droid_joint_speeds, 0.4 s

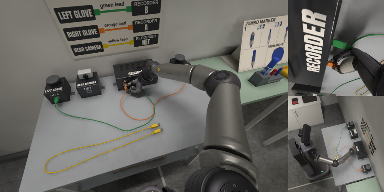R joints 100 51 59 76 135 42 -39, 621 -179 50, 65 70 -28, -33 -7 -94, 2, tips 4 36 102, 20 50 106, 7 52 107, -8 36 46. Torso joints 681. Base. Head -26 50. Camera 117 -36 570, 58 -29 -76, -44 -90 0

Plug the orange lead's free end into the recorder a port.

[0.02, 0.03, -0.02, 0.06, -0.02, -0.02, 0.03, 1.00, 0.000, 0.000, 0.000, 0.000, 0.000, 0.000, 0.000, 0.000, 0.000, 0.000, 0.000, 0.000, 0.000, 0.000, 0.000, 0.000, 0.00, 0.00]
